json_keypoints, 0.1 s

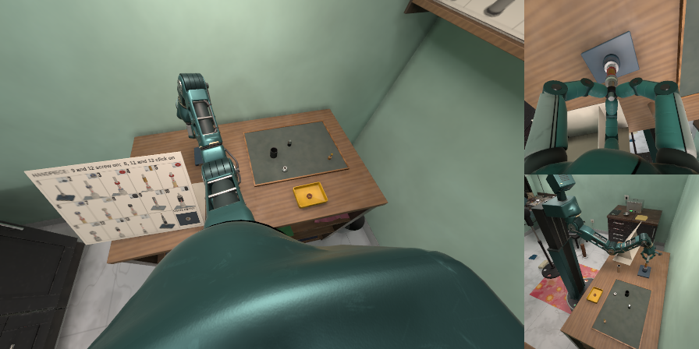R 667 26 968, 0 0 -100, -86 -51 0, 12, tips 0 -16 136, 14 8 136, -10 6 136. Base. Camera 97 -24 1493, 48 -19 -86, -36 -93 0
{"arm": {"points": [666.7, 26.0, 1087.8, 680.6, 34.2, 967.8, 652.7, 17.8, 967.8], "thumb": [0.0, -15.9, 135.6], "index": [13.7, 7.9, 135.6], "middle": [-10.2, 5.9, 135.6]}, "base": [0.0, 0.0, 0.000]}

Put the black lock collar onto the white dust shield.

{"arm": {"points": [667.5, 25.0, 1073.5, 676.1, 30.1, 953.5, 658.9, 20.0, 953.5], "thumb": [0.0, -5.0, 128.6], "index": [-0.3, -2.1, 122.6], "middle": [3.8, -2.1, 124.6]}, "base": [0.1, 0.2, 0.000]}
